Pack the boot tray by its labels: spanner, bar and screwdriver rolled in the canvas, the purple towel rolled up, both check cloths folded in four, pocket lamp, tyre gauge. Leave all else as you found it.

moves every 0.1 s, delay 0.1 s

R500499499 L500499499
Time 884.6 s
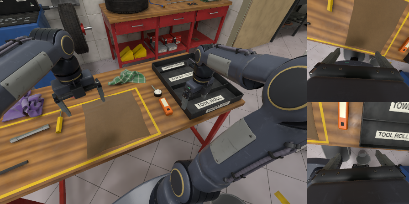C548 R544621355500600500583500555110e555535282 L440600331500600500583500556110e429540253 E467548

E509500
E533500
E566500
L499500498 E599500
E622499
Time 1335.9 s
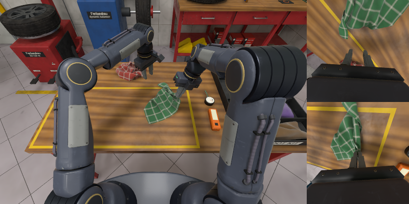C552 R529635362473596495595528517003e546542295 L491628390506600506431508428033e443568322 E500552

L499502462498491501500
L503503460498490501500
L503504461498490501500
L503505460498491501500
L503505460498491501500
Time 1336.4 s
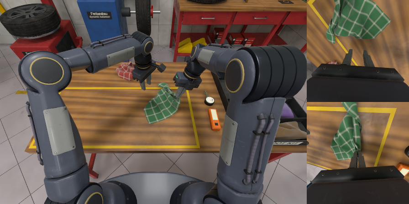C552 R529635362473596495595528517003e546542296 L490629370503600504444505418033e435556311 E500552

L503503460498491501500
L503503460498491501500
L503504460498490501500
L504508464498491501500
L505515471498494501500
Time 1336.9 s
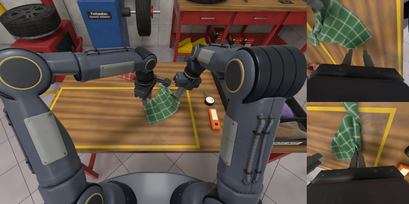C552 R529635362473596495595528517003e546542296 L492632349501600501459502409033e433548302 E500552

L506522479
L506525488499499500500
L506523494
L504517496
L502510496
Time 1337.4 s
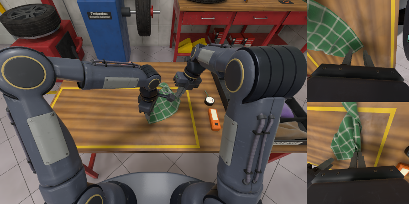C552 R529635362473596495595528517003e546542296 L495643339500600499465499406033e436548303 E500552

L501504498
hold
hold
hold
L500504499e498504504
L500510499
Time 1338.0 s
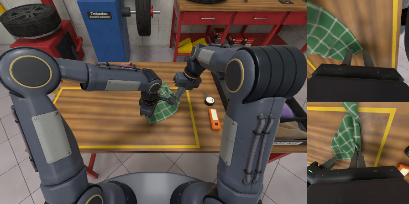C552 R529635362473596495595528517003e546542296 L496646338500600499465499406033e437549304 E500552

L500515499
L500516499
L500513499
L500508499
R500500499
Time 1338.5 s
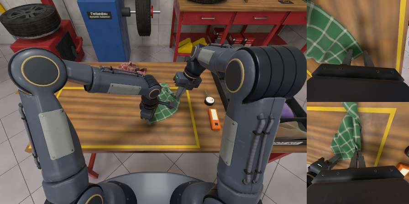C552 R529635362473596495595528517003e546542296 L496653338500600499465499406033e438552308 E500552

hold
hold
hold
L500501500500500500494
L500501501500500500490
L500501502500500500490
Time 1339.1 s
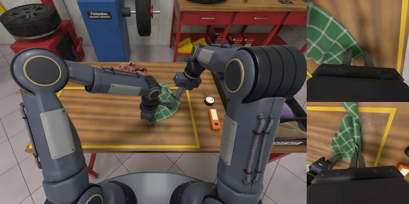C552 R529635362473596495595528517003e546542296 L496654339500600500465500406033e438552308 E500552

L500501502500500500490
L500501501500500500490
L500501501500500500490
L500501502500500500490
L500501502
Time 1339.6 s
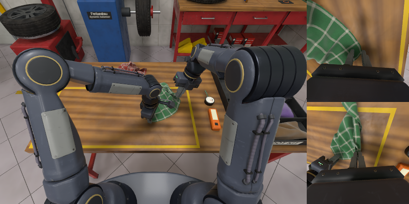C552 R529635362473596495595528517003e546542296 L496654340500600499465500406023e438553309 E500552

L501501502
L501501501500500500495
L501500501
L500500501500500500497
L501501502
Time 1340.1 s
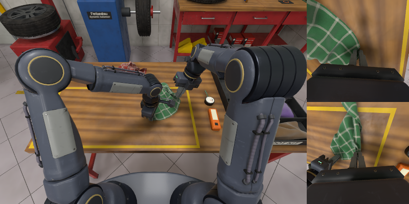C552 R529635362473596495595528517003e546542296 L497654341500600499465500406001e438553309 E500552

hold
L501501501
L501501502
hold
hold
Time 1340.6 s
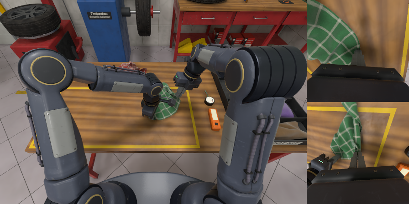C552 R529635362473596495595528517003e546542296 L497654342500600499465499406000e439554310 E500552

hold
L499496499501500500507
L499492498501500500518
L499490496500500500500
L498490495500500500528
L498491496
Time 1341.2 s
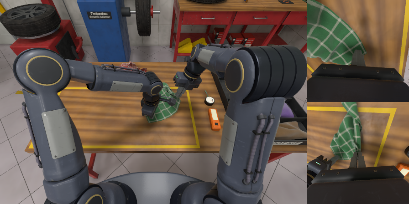C552 R529635362473596495595528517003e546542296 L497651342500600500465500406000e438553308 E500552

L499493496500500500520
L500494496
L500496497
hold
L500499499
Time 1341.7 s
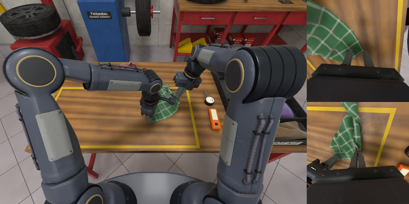C552 R529635362473596495595528517003e546542296 L496648340500600500465500406033e437551306 E500552

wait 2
L499503500
L498507500
L497512499
L497514499
L498511500
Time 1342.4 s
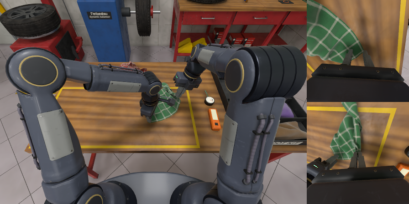C552 R529635362473596495595528517003e546542296 L496651340500600500465500406033e437552307 E500552

L500507500
L500503499
hold
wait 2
L500503500500500500496
L500503501500500500490
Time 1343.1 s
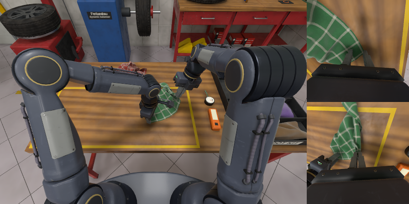C552 R529635362473596495595528517003e546542296 L495654341500600500465500406033e438553309 E500552

L500503502500500500490
hold
L500503501
L500503501500500500495
hold
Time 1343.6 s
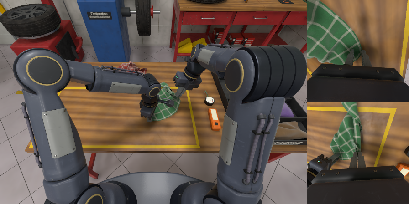C552 R529635363473596495595528517003e546542296 L496654342500600500465500406023e438553309 E500552

L500502501500500500490
L500503501500500500490
L501503501500500500490
L500503500500500500503
L500503499
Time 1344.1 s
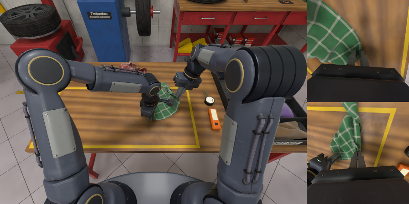C552 R529635362473596495595528517003e546542296 L496654342501600499465500406013e438554310 E500552

hold
hold
hold
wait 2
L500503499500500501496
L500503500500500501492
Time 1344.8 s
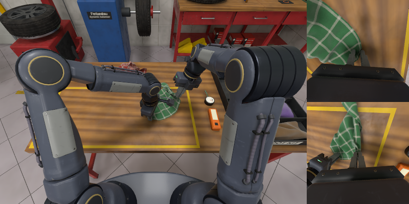C552 R529635362473596495595528517003e546542296 L496654343500600500465500406016e438554310 E500552

L500503501500500500492
L500503501
L500502501
L500502501500500500497
hold
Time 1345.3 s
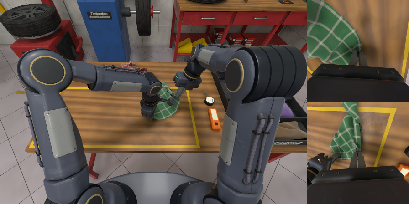C552 R529635362473596495595528517003e546542296 L496654343500600499465500406007e439554310 E500552

L500503501
hold
L500503501
hold
hold
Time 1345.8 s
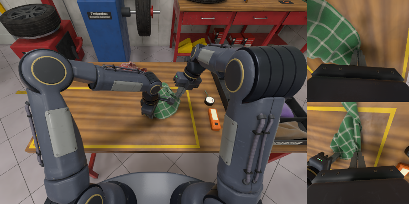C552 R529635362473596495595528517003e546542296 L496654344500600499465500406003e439554310 E500552

hold
R500497499499503499500 L498499499501499499500
R499494499499507497500 L496494499501498498500
R498491499498511496500 L494488498501498497500
R499489498497513496500e487498495 L492483498502498497500
R499488498497514495500 L491481500502497497500
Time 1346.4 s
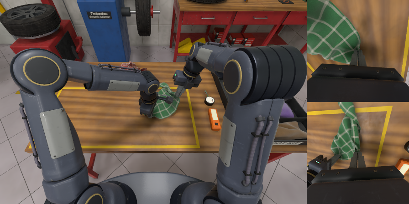C552 R529633362476597496597525507003e544541294 L495651344503600500467501406003e436552308 E500552

R499487498497515495500 L490481500501497496500
R499488499497515495500 L490481500501497496500
R498489499497515495500 L490480500501497496500
R498489498497515495500 L490480499501497496500
R498488498497515496500 L489480499501497496500
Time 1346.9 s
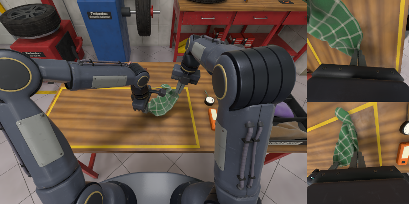C552 R528627362484599496596515478003e537540291 L490641344510599504472506404003e428547299 E500552

R496487498497515499500 L489480500500499497500
R495487497497515501500 L489480501500500497500
R495487496497515502500 L489478502499501497500
R495486496497516503500 L488477502499501497500
R494487495498516503500 L487478503499501497500
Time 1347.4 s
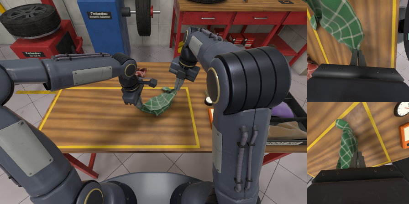C552 R526621361485599495588511453003e535540289 L484631345516599505475508404003e422544290 E500552

R494487494498515503500 L487478504499501497500
R493487493498515503500 L487478505499501497500
R492487492498515503500 L488479505499501497500
R492487491497516503500e496496490 L488479506499501497500
R492486492497516503500 L488479506499501497500
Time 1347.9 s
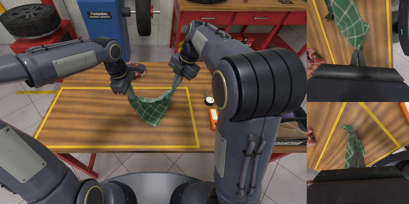C552 R522613358477597496567513427003e535537284 L476618348523597502473508404003e418543285 E500552

R491486492498516503500 L488479507499501497500
R491487492498515502500 L489481507499501497500
R491487491497515503500 L490481507499501497500
R492487492498515503500 L490482506499501497500
R492486492498516503500 L491483506499502497500
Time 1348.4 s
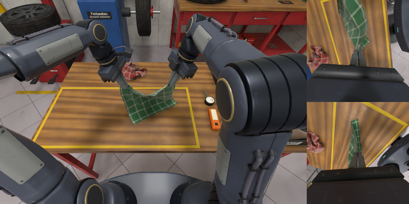C552 R517606355472596499544512411003e534535278 L470608352528596500472508404003e416543283 E500552

R492487492498516503500 L491485505499503498500
R491487492498516503500 L491485506498504498500
R491487493498515502500 L492485506498504498500
R491488493498515502500 L492486506498504499500
R491488492498515503500 L491486506498504499500
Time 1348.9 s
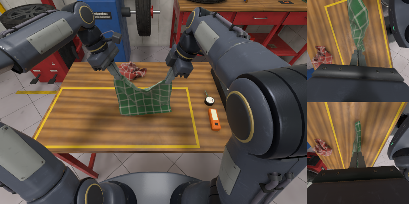C552 R512599351467594505511509401003e535533270 L464598356533594495466506406003e415545286 E500552

R490487491498516503500e495499485 L492485506497504499500e499510515
R490487492499515503500 L493486506497504499500
R489487492499515503500 L493487507498505499500
R489487491498516502500 L494487507498505499500
R489487490498516502500 L494487507498504499500
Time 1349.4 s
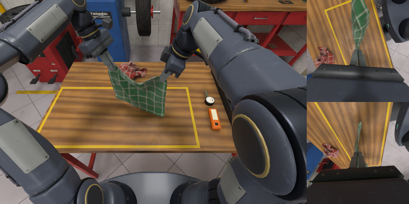C552 R506592347464593512482506402003e534532261 L460590360534593487459503409003e415549294 E500552

R489487490498515503500 L493489507498504499500
R490488491498513503500 L495490506498504499500
R491490491499512502500 L496491506498504499500
R494492493499509501500 L497494504
R496494495499506501500 L499497502499502499500
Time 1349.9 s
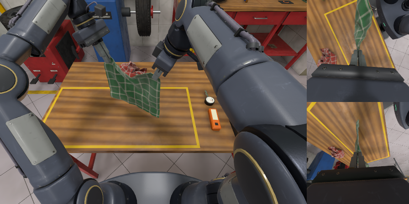C552 R501586343464592518457502410003e531531253 L456585364535592481452500412003e419554302 E500552

R498497497500503501500
hold
R501499499
L500499499
hold
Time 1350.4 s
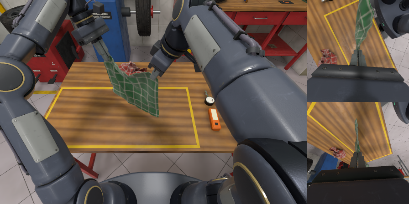C552 R499584341465591521450500413003e530532251 L456584365536591479450500413003e420555304 E500552

hold
R502500499
L502499499
hold
hold
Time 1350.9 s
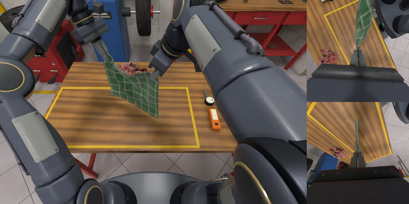C552 R499584341465591520451500413003e530532251 L456584365536591479450500413003e420555304 E500552

hold
hold
hold
hold
hold
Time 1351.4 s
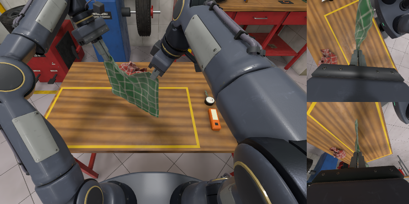C552 R499584341465591520451500413003e530532251 L456584365536591479450500413003e420555304 E500552

hold
hold
hold
hold
hold
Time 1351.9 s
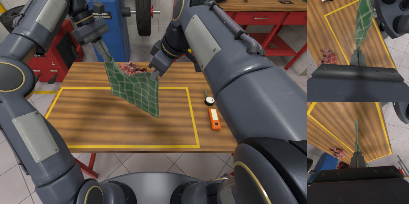C552 R499584341465591520451500413003e530532251 L456584365536591479450500413003e420555304 E500552

hold
hold
hold
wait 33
L501500499
R501500499e496498501 Le498497500
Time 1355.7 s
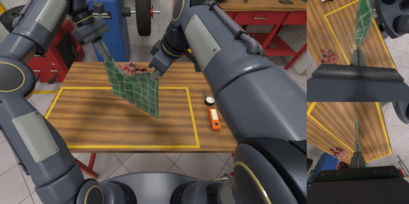C552 R499584341465591520451500413003e530532251 L456584365536591479450500413003e420555304 E500552

Re496494501 Le497494499
Re497491501 Le496491498
Re498489501 L500500498e495489498
Re498487501 Le495488498
Re498485502 Le495486498
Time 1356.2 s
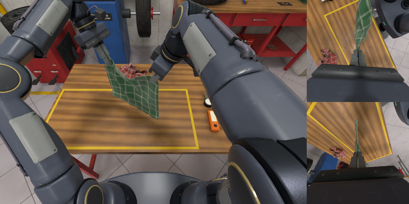C552 R499589341465591520451500413003e529533251 L456589365536591479450500413003e418556303 E500552

Re498483502 Le494484498
Re497481503 Le494483499
Re497480503 Le494482499
Re497481504 L501500499e495482499
Re497481504 Le495483500
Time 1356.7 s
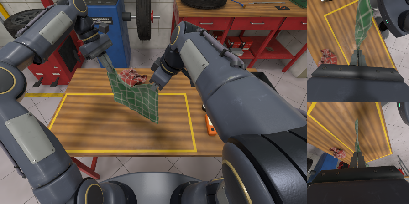C552 R499599341465591520451500413003e528533252 L456599365536591479450500413003e415557302 E500552

Re496481505 Le495483500
Re496481505 Le496483501
Re497481506 Le496483501
Re496481507 Le496484502
Re496483507 Le496485502
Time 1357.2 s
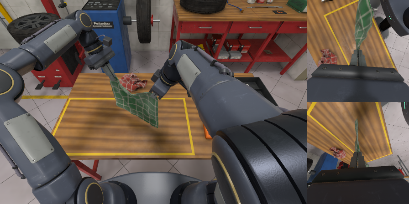C552 R499609341465591520451500413003e526533254 L456609365536591479450500413003e412557302 E500552

Re497485506 Le497488502
Re498488505 L501498499e498490502
Re498490504 Le499492502
hold
R501498498e499495503 Le499496501
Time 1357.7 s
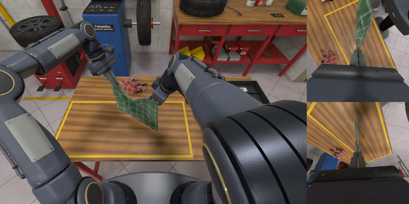C552 R499618341465591520451500413003e525533257 L456618365536591479450500413003e411559302 E500552

R501498499
hold
hold
hold
hold
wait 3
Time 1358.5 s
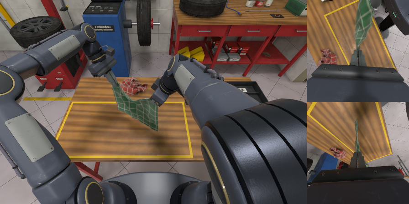C552 R499619341465591520451500413003e525533257 L456619365536591479450500413003e410559303 E500552

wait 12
R503500501500501501500 L503499502
R507501504501501502500 L506500505
R510502508502500503500 L509501508499500499500
R512502510502500504500 L510501510499500498500
R513502511502500504500 L511501511499500498500
R514501512503500504500 L513501512
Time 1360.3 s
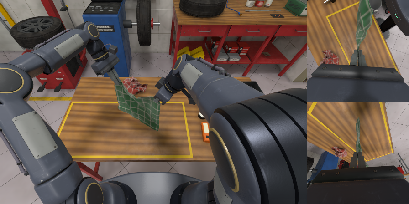C552 R503620345461589522450500413003e528533261 L459620369537590479450500413003e412562307 E500552

R514501512503500504500 L513501512499500499500
R514501511503500505500 L512501512499500498500
R513501510503500504500 L511501511
R511502508502500503500 L510501508500500499500
R508501505501500503500 L507501506500500499500
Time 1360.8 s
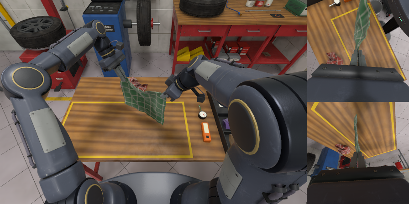C552 R510621351454585527450500413003e535532267 L465621376540589477450500413003e418567314 E500552

R505500503501500502500 L505501504500500499500
R502500501
L501499499
hold
hold
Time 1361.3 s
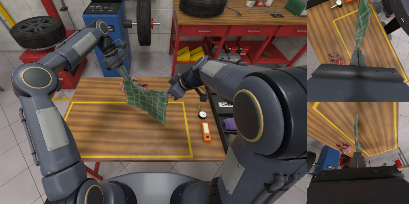C552 R512622354452583528450500413003e537532270 L467621378541588477450500413003e420569317 E500552

hold
hold
hold
hold
hold
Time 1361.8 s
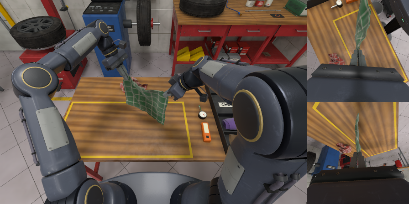C552 R512622354452583528450500413003e537532270 L467621378541588477450500413003e420569317 E500552

hold
hold
hold
hold
hold
